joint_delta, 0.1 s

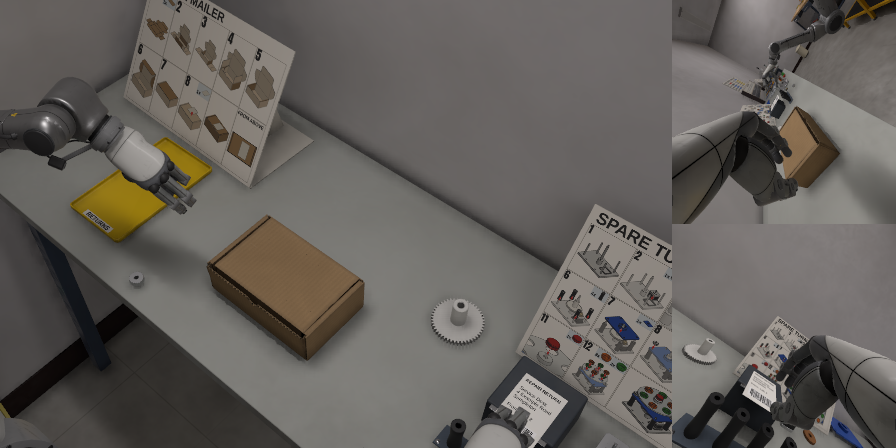R joints 1 23 22 123 32 -57 -4, 587 -484 137, 59 0 -81, 81 -1 59, 30, tips 15 27 134, 26 73 135, 7 73 135, -11 43 72. L joints 38 68 -36 127 88 -48 -41, 575 186 180, 40 -17 -90, 4 98 -17, 30, tips 15 -27 134, 25 -74 135, 6 -73 135, -11 -43 71. Torso joints 763. Base. Camera 61 -630 1202, 49 42 -76, 65 -76 0

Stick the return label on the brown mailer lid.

R507501495488496498500499t500500500i500500500m500500500r500500500 L500500500499500500499501t500500500i500501500r500500500 B500500500
